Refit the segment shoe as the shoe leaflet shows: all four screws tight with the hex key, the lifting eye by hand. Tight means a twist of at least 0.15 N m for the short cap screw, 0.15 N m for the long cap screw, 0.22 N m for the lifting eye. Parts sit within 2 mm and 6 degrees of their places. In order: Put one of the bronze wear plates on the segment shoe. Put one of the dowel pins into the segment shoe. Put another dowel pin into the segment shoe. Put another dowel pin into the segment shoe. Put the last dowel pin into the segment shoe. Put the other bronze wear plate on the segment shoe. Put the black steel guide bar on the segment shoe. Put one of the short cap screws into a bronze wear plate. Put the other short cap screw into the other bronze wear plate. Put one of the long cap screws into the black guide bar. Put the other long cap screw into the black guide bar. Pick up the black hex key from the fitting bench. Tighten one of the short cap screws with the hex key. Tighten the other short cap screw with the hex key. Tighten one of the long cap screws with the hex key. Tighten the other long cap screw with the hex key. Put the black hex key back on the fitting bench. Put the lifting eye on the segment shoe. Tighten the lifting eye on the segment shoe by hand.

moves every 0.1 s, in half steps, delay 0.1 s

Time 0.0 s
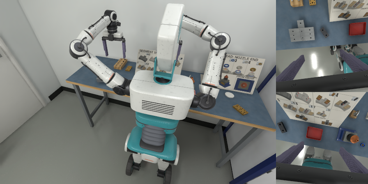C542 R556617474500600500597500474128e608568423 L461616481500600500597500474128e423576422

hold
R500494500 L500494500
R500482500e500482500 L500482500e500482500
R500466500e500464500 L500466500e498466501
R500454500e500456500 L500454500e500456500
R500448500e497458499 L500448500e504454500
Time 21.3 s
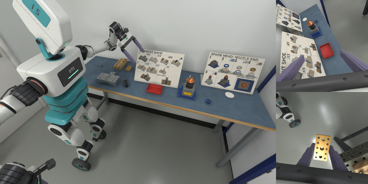C542 R414675283500600500559500420049e340616298 L505620489565574484452523415128e440621550

R503496501 B499500553
L499500502 B499500561
B500500567
R500496502 B500500572
B500500575
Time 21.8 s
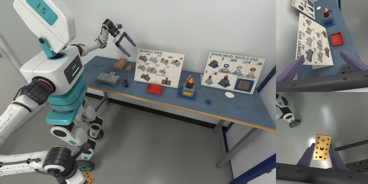C542 R444674297500600500575500434049e370616295 L490620517567574499472523407128e413621563

B500500578
L498500502 B500500579
B500500579
B500500578
B500500575
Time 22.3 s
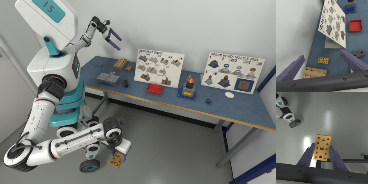C542 R481675326500600500591500459049e411616302 L459620550564574518501523403128e372621571

B500500571
B500500566
B500500560
L500500500 B500500552
B500500544
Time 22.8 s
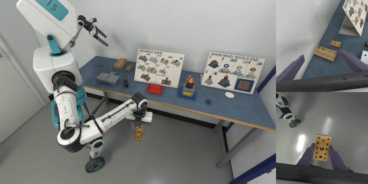C542 R505674360500600500599500484049e444616319 L425620570557574535526523406128e336621567

L501500498 B500500535
R499496497 B500500526
B500500516
R499496497 L503500499
hold
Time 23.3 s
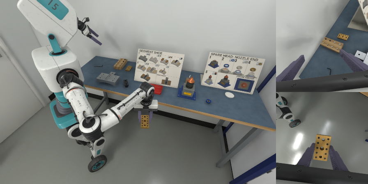C542 R513674377500600500600500497049e457616329 L408620576553574541538523410128e320621563

L500500500
hold
hold
L515524498493502512460e526494507
L534552498484502523460e549486512
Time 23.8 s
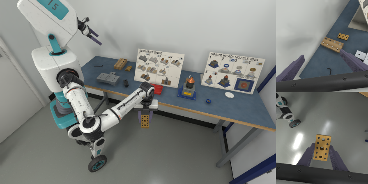C542 R513674377500600500600500497049e457616329 L409620576553574541538523410128e320621563

L550570498481502526460e554486512
L558580498482504524460e563490508
L560584497482504524460e567494506
L563586497482504524460e574504501
L565586498482504524465e585512496
